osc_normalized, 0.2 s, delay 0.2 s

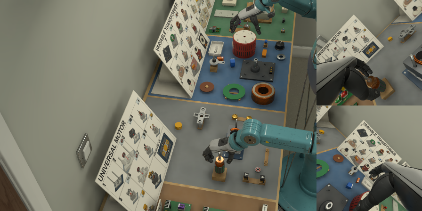R 419 -209 1048, 0 0 -100, 100 0 0, 96, tips 15 -12 123, 21 106 124, 4 106 125. L 423 439 954, 0 0 -100, -100 -1 -1, 47, tips 15 -16 125, 23 -78 125, 6 -78 125. Base. Camera 262 1402 2280, 25 -65 -72, -96 -26 -10

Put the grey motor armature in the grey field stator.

[0.000, 0.000, 0.000, 0.000, 0.000, 0.000, -1.00, 0.000, 0.000, 0.000, 0.000, 0.000, 0.000, 0.000, 0.000, 0.000, 0.000, 0.000, 0.000, 0.000, 0.000, 0.000, 0.31, 0.000, -0.020, -0.006, 0.000, 0.023, 0.000, 0.000, 0.018, 0.000, 0.000, 0.000, 0.000]
